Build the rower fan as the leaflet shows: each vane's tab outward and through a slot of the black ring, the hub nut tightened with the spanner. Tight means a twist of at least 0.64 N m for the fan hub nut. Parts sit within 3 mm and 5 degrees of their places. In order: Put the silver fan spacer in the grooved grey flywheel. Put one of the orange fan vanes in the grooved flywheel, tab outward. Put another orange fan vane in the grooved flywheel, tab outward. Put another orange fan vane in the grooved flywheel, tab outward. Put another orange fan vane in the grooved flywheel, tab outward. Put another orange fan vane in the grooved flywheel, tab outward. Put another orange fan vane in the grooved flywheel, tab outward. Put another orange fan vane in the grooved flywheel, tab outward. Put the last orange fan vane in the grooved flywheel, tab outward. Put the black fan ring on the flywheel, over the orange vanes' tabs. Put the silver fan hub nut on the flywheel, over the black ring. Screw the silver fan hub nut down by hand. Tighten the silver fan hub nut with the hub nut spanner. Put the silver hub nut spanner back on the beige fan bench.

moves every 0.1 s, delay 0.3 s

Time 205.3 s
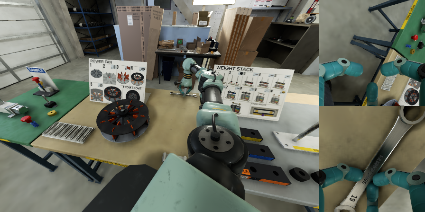C540 R545624431500600499519501598013t500476634i508506633m492506633e554561361 L350564236468582548428446543030t500523632i520488632m480489633e375556151 E446540

Rt500508497i495496495m504496495
hold
hold
hold
R500498499501500500500
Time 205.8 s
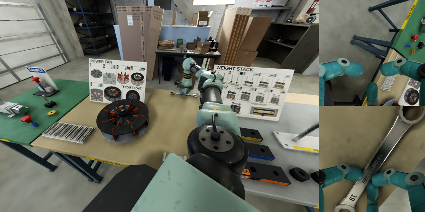C540 R545624431500600499518501598011t500476634i506505633m493505633e553561362 L350564236468582548428446543030t500523632i520488632m480489633e375556151 E446540

R500496499
R500492499502500500500
R500488499
R499482498
R495477495500500500500
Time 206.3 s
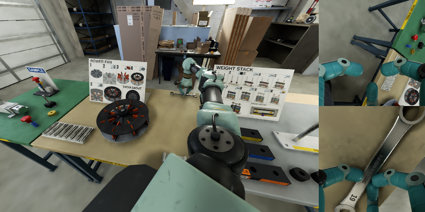C540 R545623431500600500518500598011t500477634i506505633m493506633e554560361 L350564236468582548428446543030t500523632i520488632m480489633e375556151 E446540

R484473486
R471472476499501500500
R461474467
R456476462
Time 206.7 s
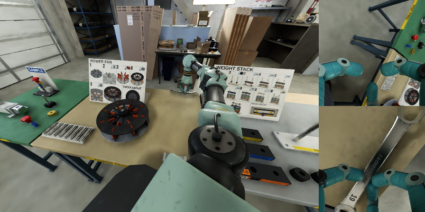C540 R544617430500600501518499598011t500477634i506505633m493506633e556559360 L350563236468582548428446543030t500523632i520488632m480489633e375556151 E446540

R454478459498500501500
R453479459
R452480459498501501500
R452481459498501500500
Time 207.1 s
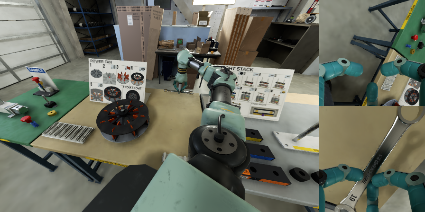C540 R530609419500600500519500598011t500477634i506505633m493505633e563556357 L350564236468582548428446543030t500523632i520488632m480489633e375556151 E446540

R452482459498501500500
R451482460
R450483461498501501500
R449482463
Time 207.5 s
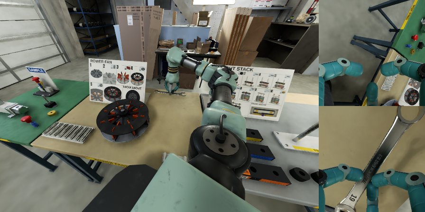C540 R512602404500600499520501598011t500477634i506505633m493505633e564555357 L350564236468582548428446543030t500523632i520488632m480489633e375556151 E446540

R448483464e466492512
R447483466498500500500e462489512
R446483468
R446484470498501500500
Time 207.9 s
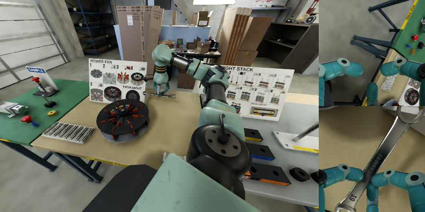C540 R494596390499600497521503598011t500477634i506505633m493505633e557554360 L350564236468582548428446543030t500523632i520488632m480489633e375556151 E446540

R445484471
R444485473499501501500
R443486474
R443487475499501501500
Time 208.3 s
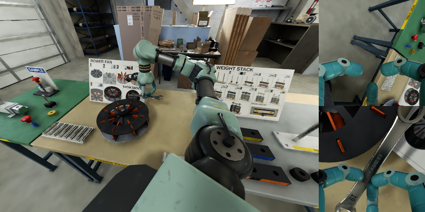C540 R473591379500600495522505598011t500477634i506505633m493505633e542550365 L350564236468582548428446543030t500523632i520488632m480489633e375556151 E446540

R443489475
R442490475499501501500e441494495
R442492475499500501500
R443496475498500501500
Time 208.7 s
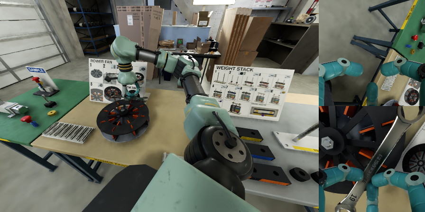C540 R452587370499600494523506597011t500477634i506505633m493505633e524545366 L350564236468582548428446543030t500523632i520488632m480489633e375556151 E446540

R448503477
R456510480
R472516486500501501500
R487517493
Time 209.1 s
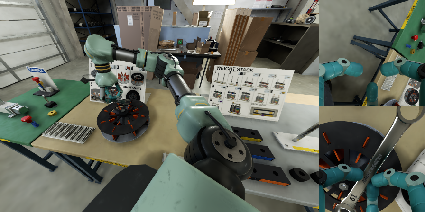C540 R428586360499600492523508597011t500477634i506505633m493505633e498543362 L350564236468582548428446543030t500523632i520488632m480489633e376556151 E446540

R498511498
hold
R502499500
hold
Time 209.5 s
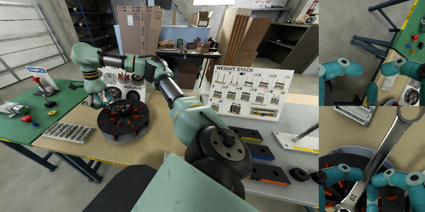C540 R421591356499600492524508597011t500477634i506505633m493505633e491545361 L351564236468582548428446543030t500523632i520488632m480489633e376556151 E446540

hold
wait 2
R503499501
hold
hold
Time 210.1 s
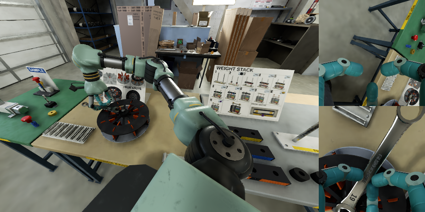C540 R420592356498600492524508597011t500477634i506505633m493505633e491546361 L351564236468582548428446543030t500523632i520488632m480489633e376556151 E446540

hold
R501498500499500500500
R502499500497500501500
R503500501494501502500
R503501501492502502500
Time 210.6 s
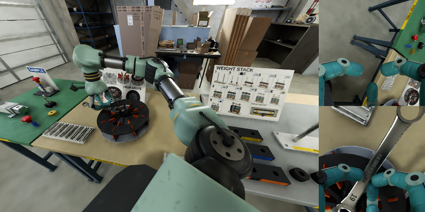C540 R421592356498600492524508597011t500477634i506505633m493505633e492547361 L351564236468582548428446543030t500523632i520488632m480489633e376556151 E446540

R503501501492502502500
R502502500494501502500
R503503500
R502503500
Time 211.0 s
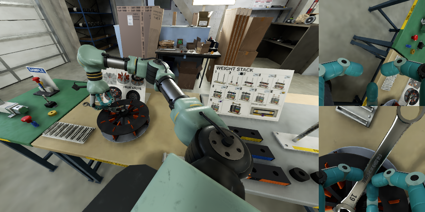C540 R421593356496599485525516596011t500477634i506505633m493505633e493548361 L351564236468582548428446543030t500523632i520488632m480489633e376556151 E446540

R503502500
R504500499
R506499499
R507499499
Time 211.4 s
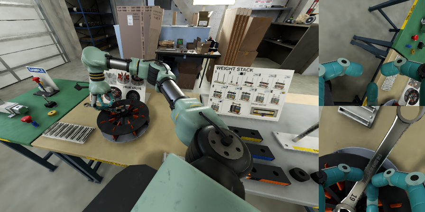C540 R422594357495598481525520595011t500477634i506505633m493505633e494550362 L351564236468582548428446543030t500523632i520488632m480489633e376556151 E446540

R508498500
R508498500e503505501
R508498500
R507499500
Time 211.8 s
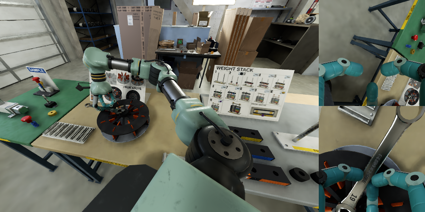C540 R424595356495598481525520595011t500477634i506505633m493505633e496550363 L351564236468582548428446543030t500523632i520488632m480489633e376556151 E446540

R507498500
R506498499
R506498499
hold
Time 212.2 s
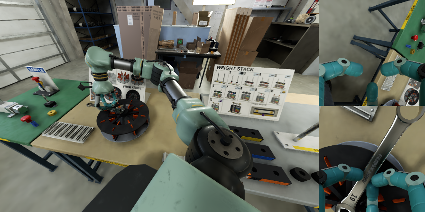C540 R426594357495598481525520595011t500477634i506505633m493505633e498551363 L350563236468582548428446543030t500523632i520488632m480489633e376556151 E446540

hold
hold
R501498500498500500500t500508495i493495494m507495495
R501499500494500502500t500511493i489493491m510493491
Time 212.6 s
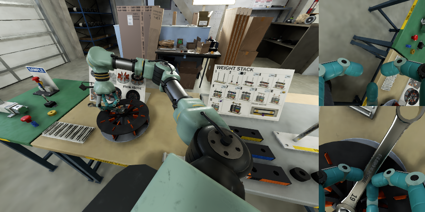C540 R427594356495598481525520595011t500477634i506505633m493505633e500551364 L350563236468582548428446543030t500523632i520488632m480489633e375556151 E446540

R501499500490500503500t500512492i489492490m511492490
R501500500489500504500t500513493i488492491m512492491
R501499500489500503500
R501499500490501503500t500513492
R502499501492502502500
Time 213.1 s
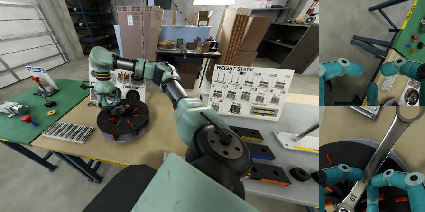C540 R427594356493597475525526593009t500477634i505504632m494505632e500552364 L350563236468582548428446543030t500523632i520488632m480489633e376556151 E446540

R502499502495504502500
R503499504498505501500
R503498504500506500500
R503498504500507500500
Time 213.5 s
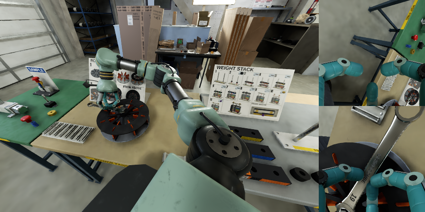C540 R427594356489592463524539589008t500478635i505503632m494504632e501554364 L350563236468582548428446543030t500523632i520488632m480489633e375556151 E446540

R503498504500507500500
R504498504500507500500
R504499504500507500500
R504499504500507500500
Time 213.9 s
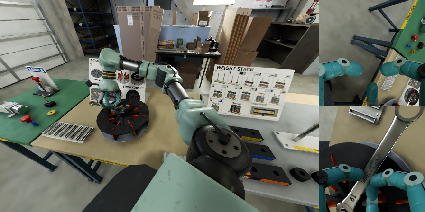C540 R428595358486591462530541586008t500478635i505503632m494504632e503555365 L350563236468582548428446543030t500523632i520488632m480489633e375556151 E446540

R504498504500507500500
R504498504500506500500
R503498503500506500500
R503498503500506500500
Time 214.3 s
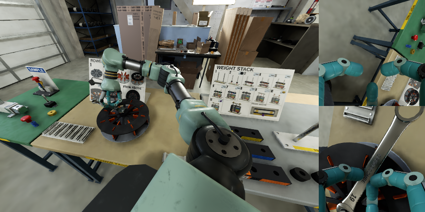C540 R429595360483591463538541583008t500478635i505503632m494504632e506555365 L350563236468582548428446543030t500523632i520488632m480489633e375556151 E446540

R503498503500505500500
R504498503500505500500
R504498503500505500500
R504498502500506500500
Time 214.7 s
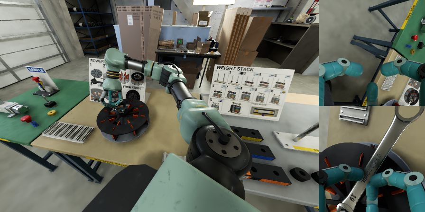C540 R429595361480591465545541580008t500478635i505503632m494504632e508555366 L350563236468582548428446543030t500523632i520488632m480489633e375556151 E446540

R503498502500506500500
R504498502500505501500
R504498503500505501500
R504498503500506500500
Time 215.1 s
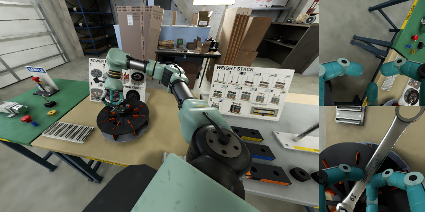C540 R430595363478591466550541576008t500478635i505503632m494504632e511555366 L350563236468582548428446543030t500523632i520488632m480489633e375556151 E446540

R504498502500506500500
R504498502501505500500
R504498502500505500500
R504498502500505500500
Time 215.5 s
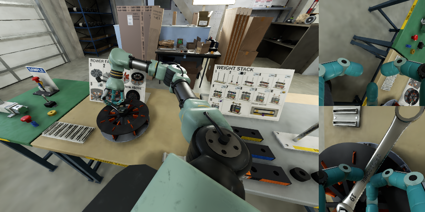C540 R431595364475591468555541573008t500478635i505503632m494504632e513555366 L350563236468582548428446543030t500523632i520488632m480489633e375556151 E446540

R504498502500506500500
R504498502500506500500
R504498502500505500500
R504498502500505500500
